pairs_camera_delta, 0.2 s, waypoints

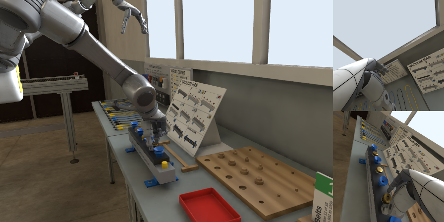R -44 116 868, 6 97 25, 33 -25 91, 21, tips 14 25 134, 16 77 136, 7 47 80, -11 43 71. L -163 -406 1278, 5 97 24, -84 17 -51, 104, tips 9 10 133, 25 -112 135, 6 -113 135, -11 -113 131. Camera 415, -5 -97 -24

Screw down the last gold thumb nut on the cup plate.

R: position x=+0 y=+0 z=+0 rotation rx=-0.1 ry=+0.0 rz=+0.1 grip=-6 thumb thumb_x=+1 thumb_y=+5 thumb_z=+0 index index_x=+0 index_y=-6 index_z=+0 middle middle_x=+0 middle_y=+0 middle_z=+0 ring ring_x=+0 ring_y=+0 ring_z=+0 | L: position x=+0 y=+0 z=+0
